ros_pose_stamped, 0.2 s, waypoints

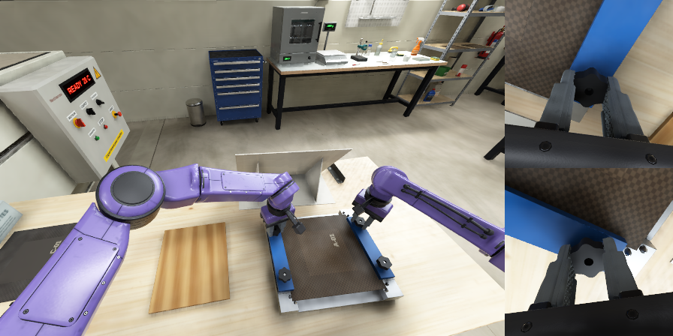R 484 -407 78, 0 0 -100, 78 62 0, 31. L 469 -101 80, 0 0 -100, -33 94 0, 31. Base. Camera 134 -5 669, 74 -4 -67, -6 -100 0
right_pose: {position: {x: 0.4840, y: -0.4072, z: 0.0780}, orientation: {x: -0.436, y: -0.900, z: -0.001, w: 0.001}}
right_gripper: {position: 0.0307}
left_pose: {position: {x: 0.4689, y: -0.1007, z: 0.0803}, orientation: {x: 0.168, y: -0.986, z: 0.000, w: 0.001}}
left_gripper: {position: 0.0307}
base: {forward: 0.0000, left: 0.0000, turn_left: 0.000}

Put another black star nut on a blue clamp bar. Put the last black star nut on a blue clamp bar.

right_pose: {position: {x: 0.4823, y: -0.4071, z: 0.0758}, orientation: {x: -0.670, y: -0.742, z: -0.001, w: 0.001}}
right_gripper: {position: 0.0000}
left_pose: {position: {x: 0.4668, y: -0.1016, z: 0.0772}, orientation: {x: -0.119, y: -0.993, z: -0.001, w: 0.001}}
left_gripper: {position: 0.0000}
